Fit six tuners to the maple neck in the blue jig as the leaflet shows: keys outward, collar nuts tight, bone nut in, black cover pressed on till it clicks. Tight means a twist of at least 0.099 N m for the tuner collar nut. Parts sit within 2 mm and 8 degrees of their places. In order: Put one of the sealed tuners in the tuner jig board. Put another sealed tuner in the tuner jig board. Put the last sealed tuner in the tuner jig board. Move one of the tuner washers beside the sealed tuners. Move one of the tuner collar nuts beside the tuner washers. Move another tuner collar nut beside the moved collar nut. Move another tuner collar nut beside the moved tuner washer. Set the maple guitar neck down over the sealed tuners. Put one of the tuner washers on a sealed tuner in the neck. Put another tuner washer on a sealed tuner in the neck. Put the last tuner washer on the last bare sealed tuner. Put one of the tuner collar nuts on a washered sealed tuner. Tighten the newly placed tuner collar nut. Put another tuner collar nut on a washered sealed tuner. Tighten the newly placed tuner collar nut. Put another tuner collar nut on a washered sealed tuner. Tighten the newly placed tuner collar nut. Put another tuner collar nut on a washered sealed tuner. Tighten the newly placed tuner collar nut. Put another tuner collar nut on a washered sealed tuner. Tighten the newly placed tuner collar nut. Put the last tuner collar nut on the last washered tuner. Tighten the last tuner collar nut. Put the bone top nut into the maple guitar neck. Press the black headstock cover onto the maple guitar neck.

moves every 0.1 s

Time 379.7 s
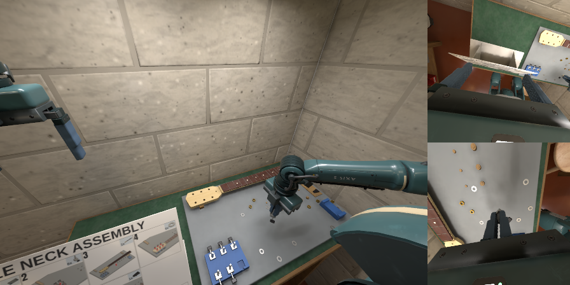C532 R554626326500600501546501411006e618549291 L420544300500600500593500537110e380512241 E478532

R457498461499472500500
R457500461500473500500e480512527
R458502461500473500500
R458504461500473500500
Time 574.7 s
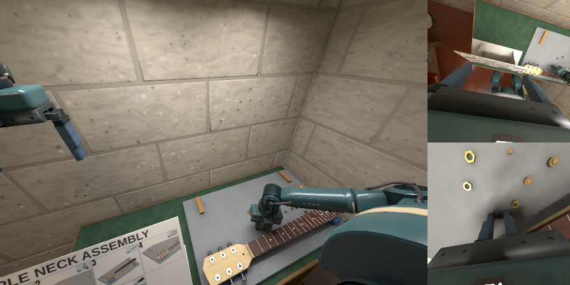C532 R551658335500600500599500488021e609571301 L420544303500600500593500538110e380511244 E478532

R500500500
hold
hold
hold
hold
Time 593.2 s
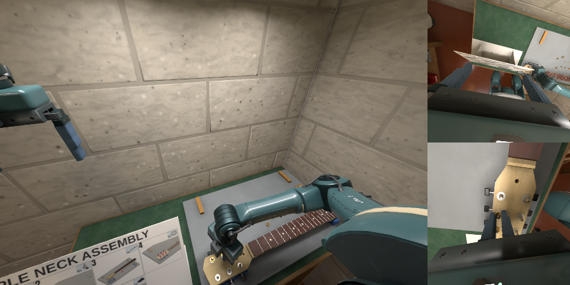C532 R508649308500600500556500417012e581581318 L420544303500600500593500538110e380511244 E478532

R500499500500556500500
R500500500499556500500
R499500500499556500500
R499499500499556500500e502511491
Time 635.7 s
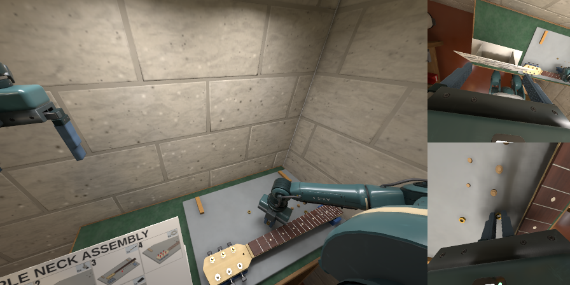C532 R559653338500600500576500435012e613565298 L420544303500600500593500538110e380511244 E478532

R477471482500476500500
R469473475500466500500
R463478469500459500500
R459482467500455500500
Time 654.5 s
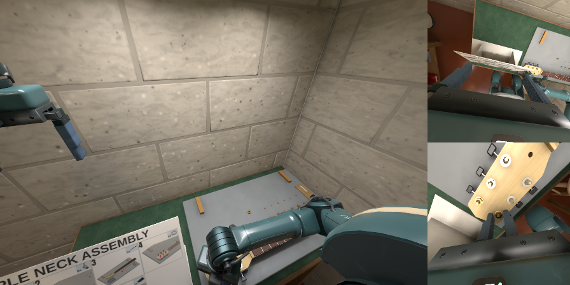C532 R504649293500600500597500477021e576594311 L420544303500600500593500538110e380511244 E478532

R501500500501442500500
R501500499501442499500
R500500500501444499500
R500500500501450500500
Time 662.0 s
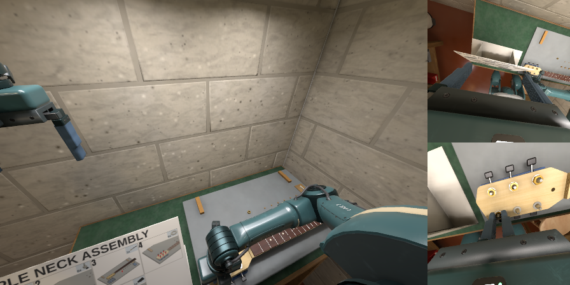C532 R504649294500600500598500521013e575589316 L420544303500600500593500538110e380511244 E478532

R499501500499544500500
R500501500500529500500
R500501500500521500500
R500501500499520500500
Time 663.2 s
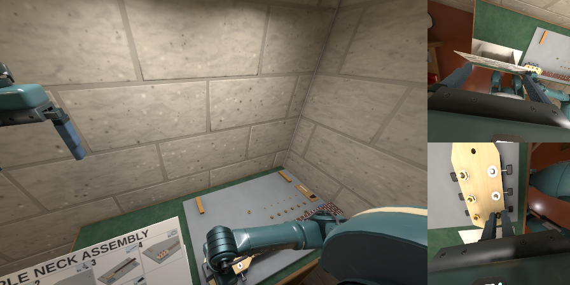C532 R504649293500600500544500410012e577601303 L420543303500600500593500538110e380511244 E478532

R500500500
hold
R500500500500500500514
R500500500500500500510
hold
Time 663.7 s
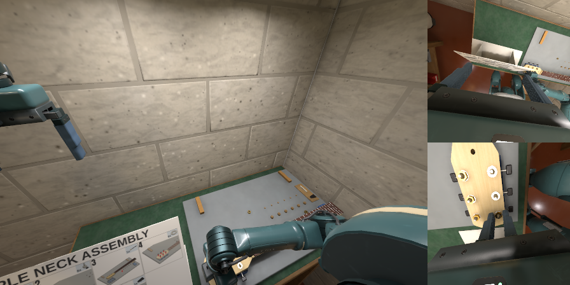C532 R504649293500600500544500410022e577601303 L420544303500600500593500538110e380511244 E478532

hold
hold
hold
R500500500500492500500
R500500500500482500503
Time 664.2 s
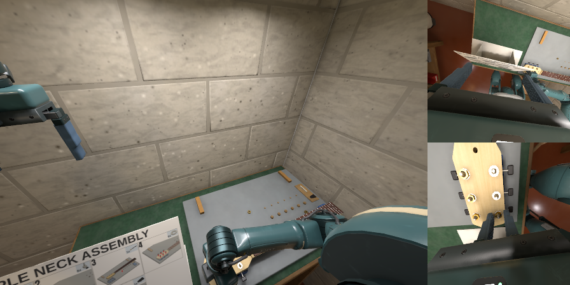C532 R504649293500600500551500414022e577601303 L420544303500600500593500538110e380511244 E478532

R500501500501468500500
R500501500501457500496
R501500500501451500500
R501500500501451500500
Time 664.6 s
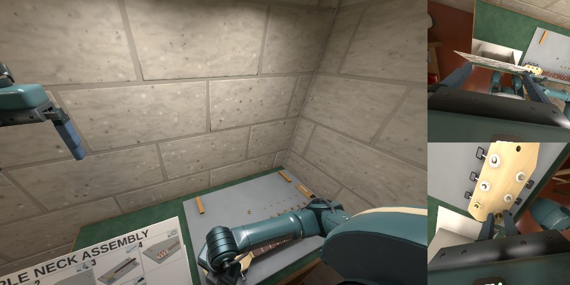C532 R504649294500600500591500459021e577596309 L420544303500600500593500538110e380511244 E478532

R501500500500460500500e498490510
R500500500500471500500
R500500500500484500500
hold
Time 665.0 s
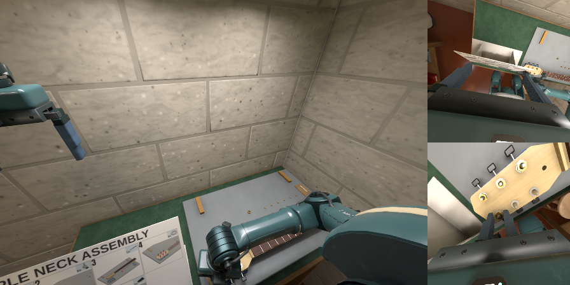C532 R504649294500600500600500493021e576592312 L420544303500600500593500538110e380511244 E478532

hold
R500500500500509500479
R500500500500519500500
R500500499499532500500
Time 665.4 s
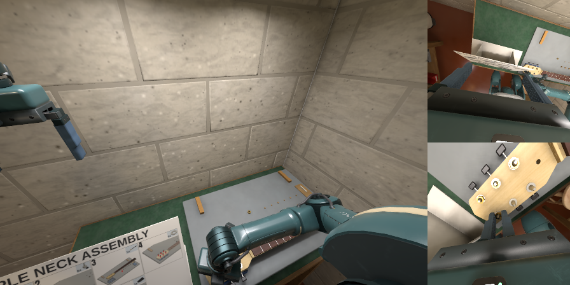C532 R504649294500600500597500476013e576593311 L420544303500600500593500538110e380511244 E478532

R499499500499543500500
R499499500499549500500
R499499500499549501500
R499499500499541501500
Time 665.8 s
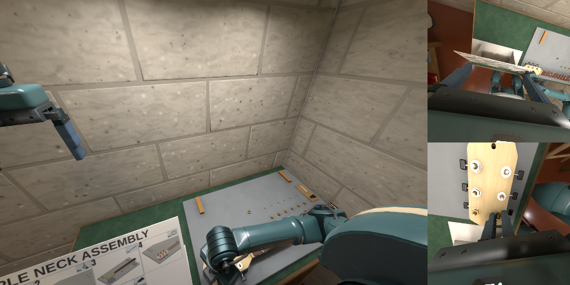C532 R504649293500600500561500421013e577598306 L420544303500600500593500538110e380511244 E478532

R499499500499530500500
R500500500500499500500
hold
hold
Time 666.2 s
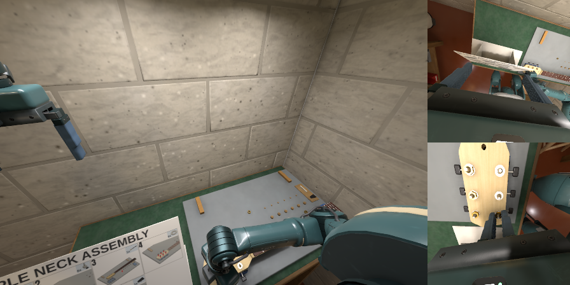C532 R504649293500600500557500418013e577599305 L420544303500600500593500538110e380511244 E478532

hold
hold
R500500500500500500514
R500500500500500500509
hold
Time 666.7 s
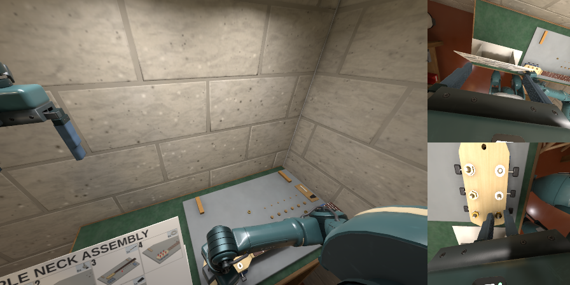C532 R504649293500600500557500418022e577599305 L420544303500600500593500538110e380511244 E478532

hold
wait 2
R500500500500491500500
R500500500501481500503
R501500500501468500500
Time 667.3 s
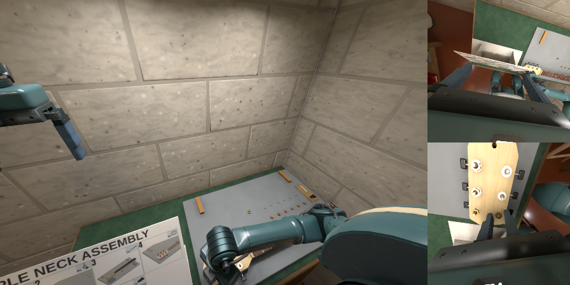C532 R504649293500600500571500430025e577598306 L420544303500600500593500538110e380511244 E478532

R501500499501457500497
R500500500501451500500
R500500500501452500500
R501500500500460500500e498490510
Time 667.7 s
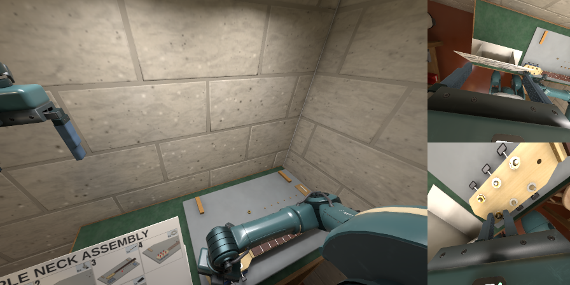C532 R504649294500600500599500489021e576592312 L420544303500600500593500538110e380511244 E478532

R501500500500471500500
R501500500500484500500
hold
hold
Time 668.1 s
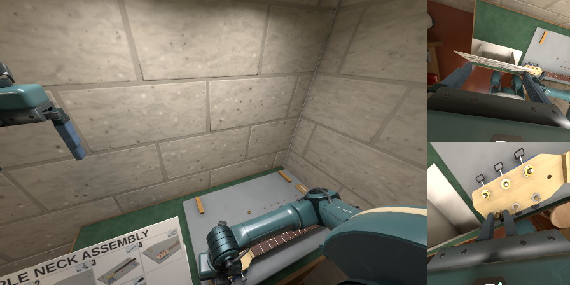C532 R504649293500600500600500509021e576590314 L420544303500600500593500538110e380511244 E478532

hold
R499500500500508500479
R499500500500519500500
R499500500499533500500
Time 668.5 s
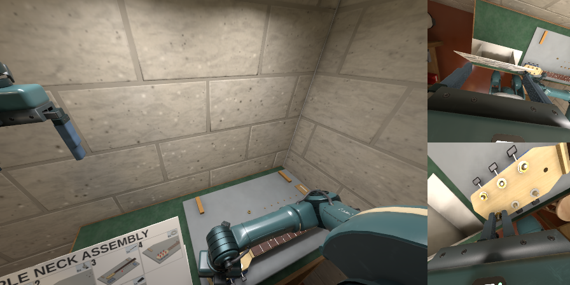C532 R504649293500600500600500491014e576592313 L420544303500600500593500538110e380511244 E478532

R500500500499541500500
R500500500499537500500
R500500500500527500500
R500500500500515500500
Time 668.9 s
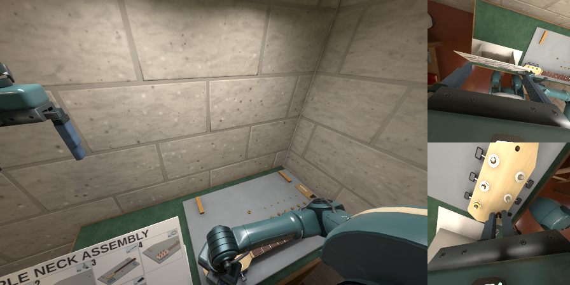C532 R504649293500600500585500447013e577595309 L420544303500600500593500538110e380511244 E478532

hold
hold
R500500500500499500515
R500500500500499500509
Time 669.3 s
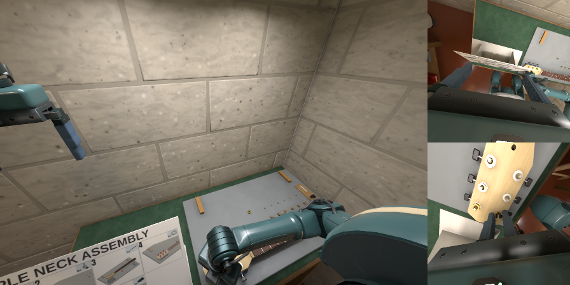C532 R504649294500600500584500446022e577596309 L420544303500600500593500538110e380511244 E478532

hold
hold
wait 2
R500500500500492500500
R500500500500482500500
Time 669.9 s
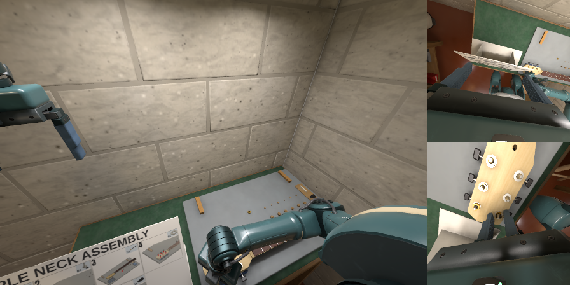C532 R504649293500600500586500449022e577595309 L420544303500600500593500538110e380511244 E478532

R500500500501468500500
R501500500501457500500
R501500500501451500500
R501501500501452500500
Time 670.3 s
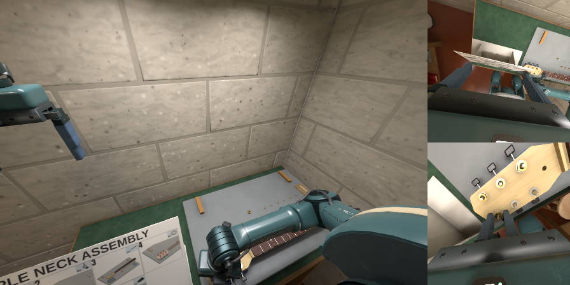C532 R504649294500600500600500503022e576591314 L420544303500600500593500538110e380511244 E478532

R500501499501460500500e496491508
R500500500500470500500
R500500500500484500500
hold
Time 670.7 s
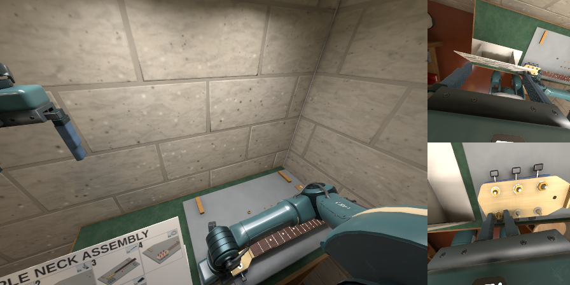C532 R504650294500600500589500545022e574588317 L420544303500600500593500538110e380511244 E478532

hold
hold
R500499500500508500478
R500500500499518500500
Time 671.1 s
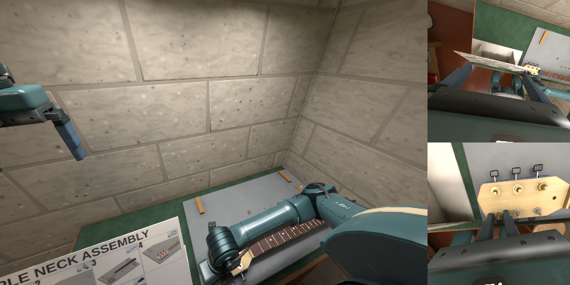C532 R504649294500600500591500542017e575588317 L420544303500600500593500538110e380511244 E478532

R500500500499532500500
R499500500499542500500
R500500500500539500500
R500500500500491500500
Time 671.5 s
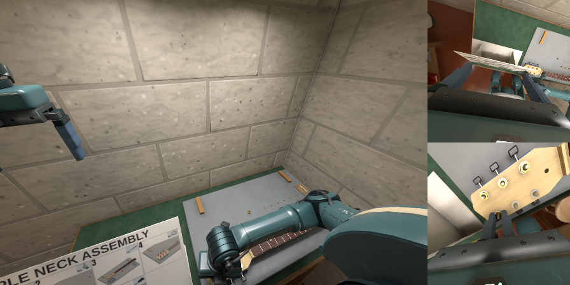C532 R504649293500600500600500494014e576592313 L420544303500600500593500538110e380511244 E478532

hold
hold
hold
hold
R500500500500500500514
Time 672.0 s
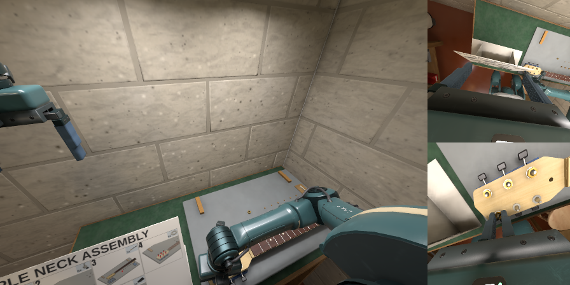C532 R504649293500600499599500515013e575590315 L420544303500600500593500538110e380511244 E478532

R500500500500500500509
hold
hold
hold
hold
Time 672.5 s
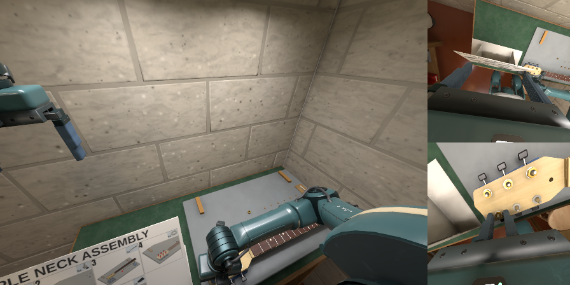C532 R504649293500600499599500515022e575590315 L420544303500600500593500538110e380511244 E478532

R500500500500508500478
R500500500500517500500
R500500500499527500500
R500500500499532500500
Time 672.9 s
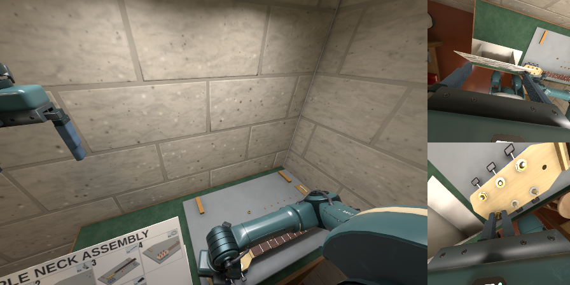C532 R504649293500600499599500487014e576592313 L420544303500600500593500538110e380511244 E478532

R500500500500524500500
R500500500500513500500
R500500501500507500500
R500500500500505500500
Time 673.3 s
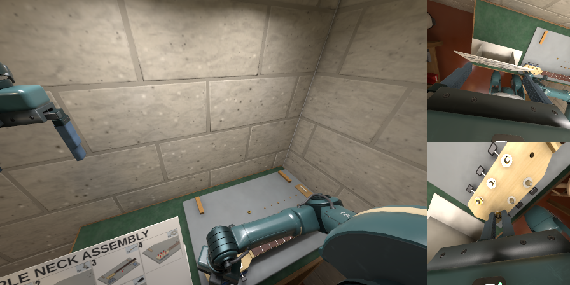C532 R504649293500600500595500468014e577594311 L420544303500600500593500538110e380511244 E478532

R500500500500505500500
R500500500500505500500
hold
R500500500500501500500
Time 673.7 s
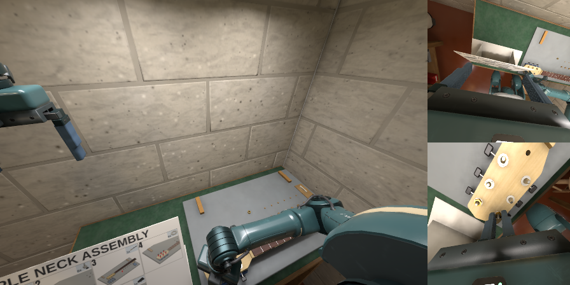C532 R504649293500600500593500463014e577594311 L420544303500600500593500538110e380511244 E478532

hold
hold
R500500500500500500514
R500500500500500500508
hold
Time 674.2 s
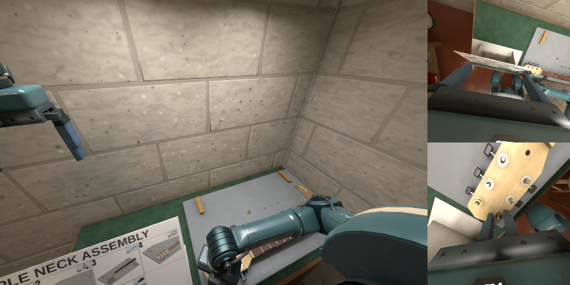C532 R504649293500600500593500463022e577594311 L420544303500600500593500538110e380511244 E478532

hold
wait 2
R500500500500508500478
R500500500499518500500
R500500500499527500500
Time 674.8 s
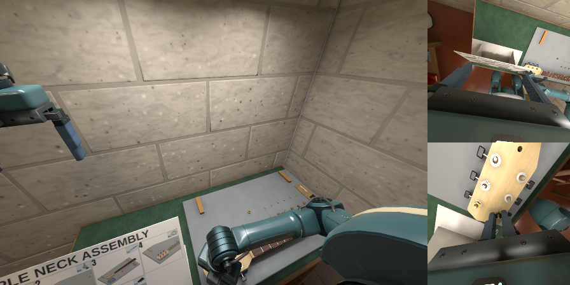C532 R504649293500600499585500448013e577595310 L420544303500600500593500538110e380511244 E478532

R500500500499532500500
R500500500500528500500
R500500500500519500500
R500500500500511500500
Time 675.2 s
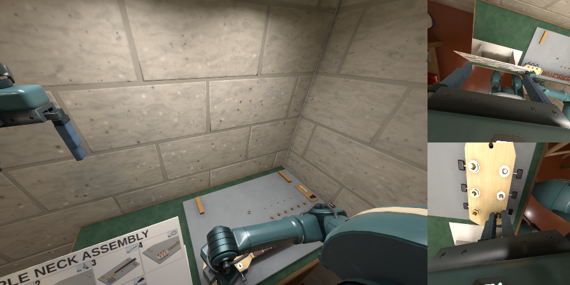C532 R504649293500600500563500423013e577598306 L420544303500600500593500538110e380511244 E478532

R500500500500495500500
hold
hold
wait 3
R500500500500500500514
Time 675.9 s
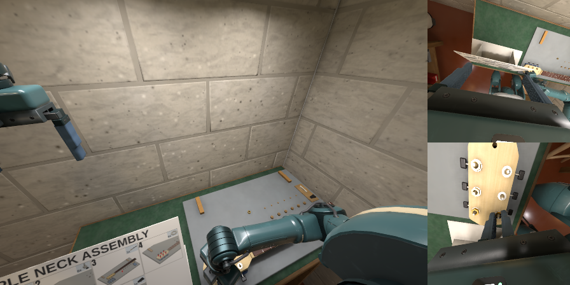C532 R504649293500600500568500427012e577597307 L420544303500600500593500538110e380511244 E478532

R500500500500500500510
hold
hold
hold
hold
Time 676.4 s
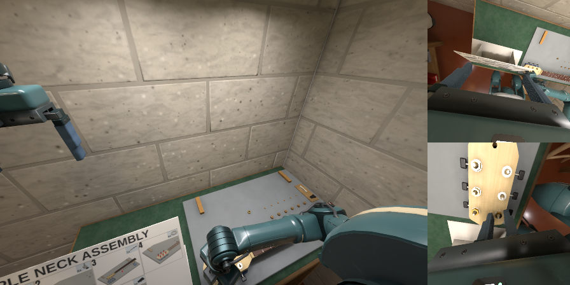C532 R504649293500600500568500427022e577597307 L420544303500600500593500538110e380511244 E478532

R500500500500492500500
R500500500500482500500
R501500500501468500503
R501500500501457500500
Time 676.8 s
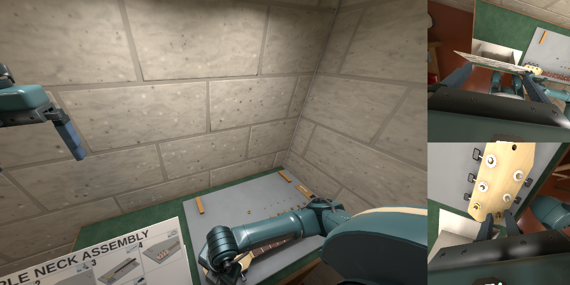C532 R504649293500600500588500453025e577595309 L420544303500600500593500538110e380511244 E478532

R501500500501451500496
R501500500501451500500
R500500500501460500500
R500500500500471500500
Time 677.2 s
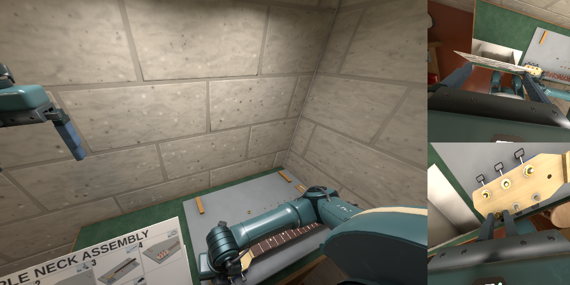C532 R504649293500600500599500514021e575590315 L420544303500600500593500538110e380511244 E478532

R500500500500485500500
R500500500500495500500
hold
hold
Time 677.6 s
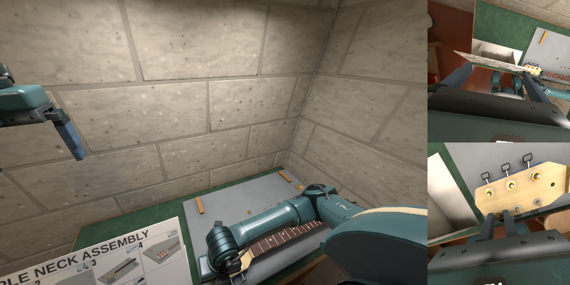C532 R504649293500600500597500523021e575588316 L420544303500600500593500538110e380511244 E478532

R500500500500508500479
R500500500500517500500
R500500500499523500500
R500500500499525500500
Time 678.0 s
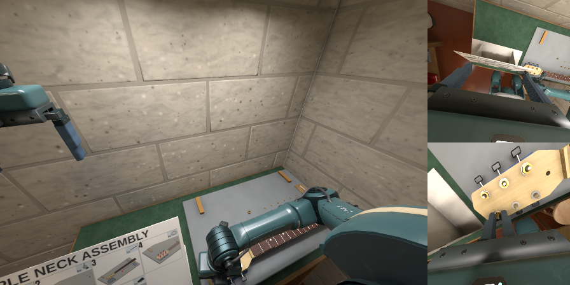C532 R504649293500600499600500499014e575590315 L420544303500600500593500538110e380511244 E478532

R500500500500517500500
R500500500500491500500
R500500500500485500500
hold
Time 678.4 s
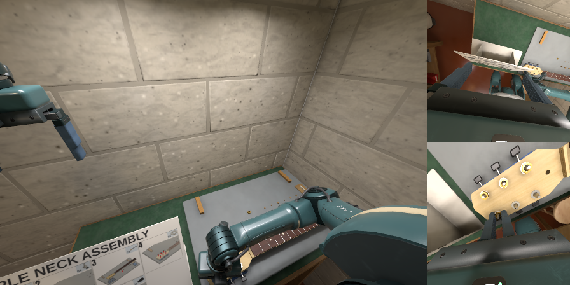C532 R504649293500600499600500503013e575590315 L420544303500600500593500538110e380511244 E478532

hold
hold
R500500500500500500514
R500500500500500500509
hold
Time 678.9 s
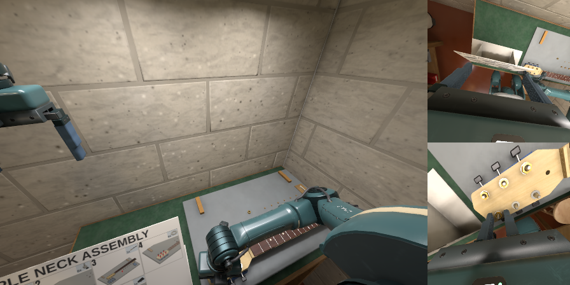C532 R504649293500600499600500503022e575590315 L420544303500600500593500538110e380511244 E478532

hold
hold
hold
R500500500500508500478
R500500500500517500500
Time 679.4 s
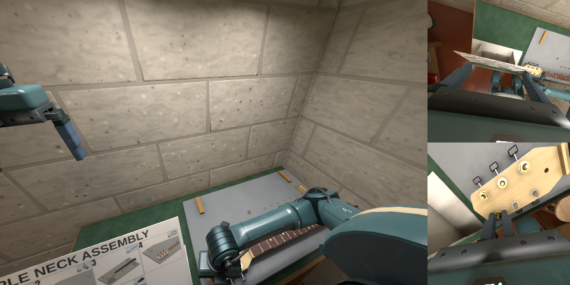C532 R504649293500600499600500495014e575590314 L420544303500600500593500538110e380511244 E478532

R500500500500523500500
R500500501500524500500
R500500500499517500500
hold
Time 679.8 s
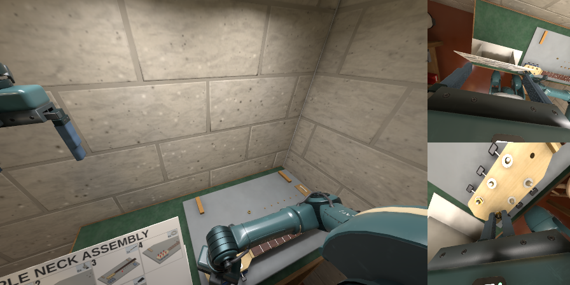C532 R504649293500600499595500469014e576593312 L420544303500600500593500538110e380511244 E478532

R500500500
hold
R500500500500500500514
R500500500500500500508
hold
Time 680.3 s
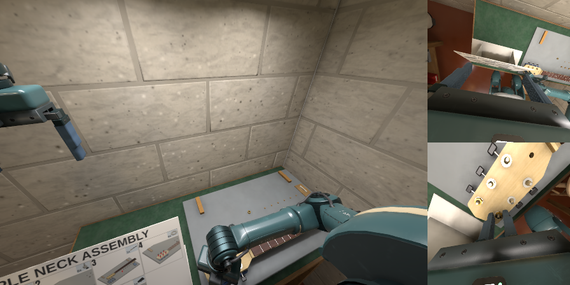C532 R504649293500600499595500469022e576593312 L420544303500600500593500538110e380511244 E478532

hold
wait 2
R500500500500508500478
R500500500500517500500
R500500500500523500500
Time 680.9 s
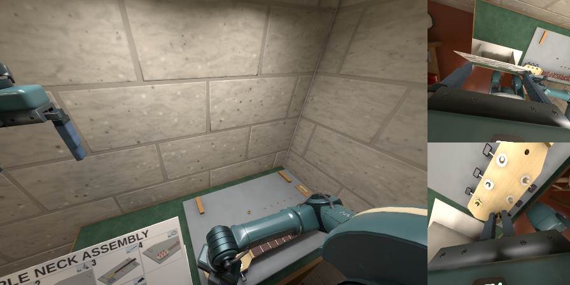C532 R504649293500600499591500458014e576594311 L420544303500600500593500538110e380511244 E478532

R500500500500524500500
R500500500500516500500
R500500500500506500500
hold
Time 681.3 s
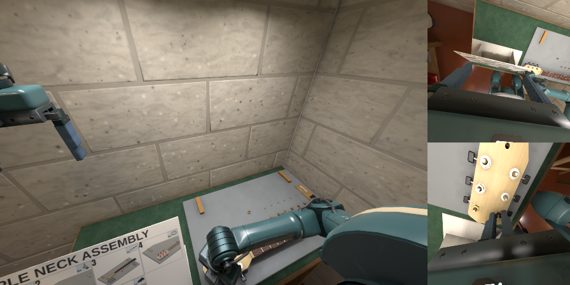C532 R504649293500600500579500439012e577595309 L420544303500600500593500538110e380511244 E478532

hold
R500500500500500500515
R500500500500500500510
hold
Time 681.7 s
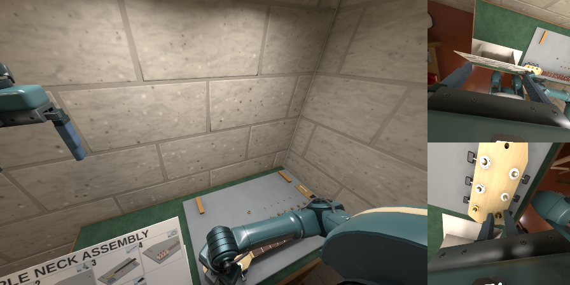C532 R504649293500600500579500438022e577595309 L420544303500600500593500538110e380511244 E478532

hold
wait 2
R500500500499508500478
R500500500499517500500
R500500500499523500500
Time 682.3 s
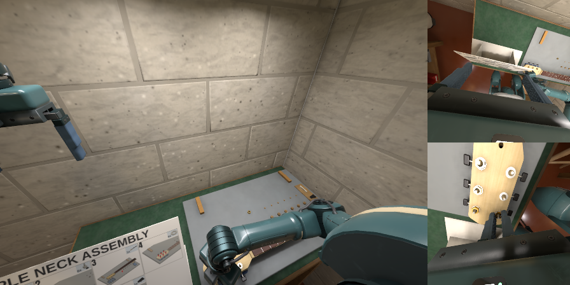C532 R504649293499600499571500430013e577596308 L420544303500600500593500538110e380511244 E478532

R500500500500524500500
R500500500500498500500
hold
hold
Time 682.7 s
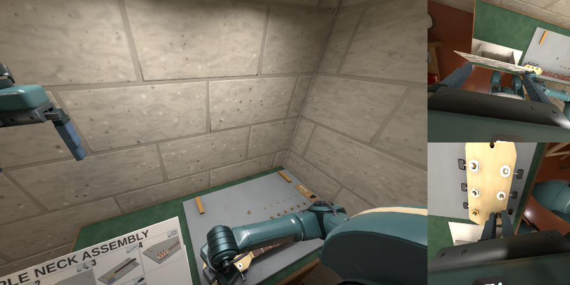C532 R504649293499600499567500425013e577597308 L420544303500600500593500538110e380511244 E478532

hold
hold
R500500500500500500515
R500500500500500500510
hold
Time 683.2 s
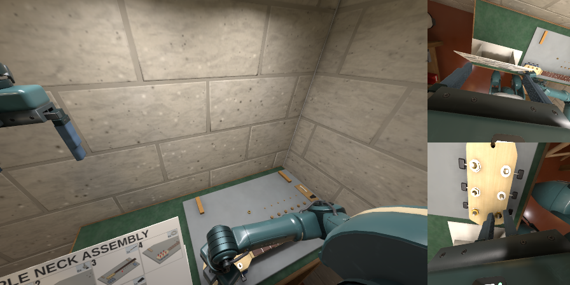C532 R504649293499600499567499426022e577597308 L420544303500600500593500538110e380511244 E478532

hold
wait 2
R500500500500492500500
R500500500501482500503
R501500500501468500500
